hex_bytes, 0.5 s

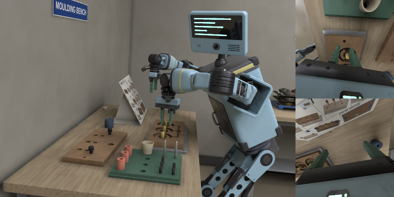R 60 349 2102, 1 100 -1, 25 0 97, 110. L 114 402 1467, -1 100 0, -95 -1 31, 28. Base. Camera 519, 1 19 98, 100 -6 0

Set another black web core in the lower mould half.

800800800800800800000DDA6A680C800800800BDB800800800
